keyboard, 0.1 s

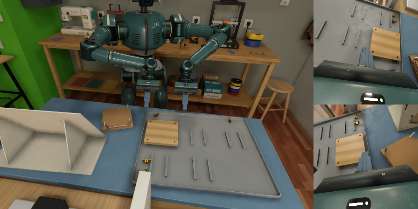R -35 512 696, -6 66 -75, -100 0 9, 0. L 148 518 688, -5 67 -74, -100 1 8, 0. Base. Camera 620, 2 59 81, 100 -3 0

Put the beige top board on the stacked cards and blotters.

R> a2 f10 s13 L> a3 f9 s15
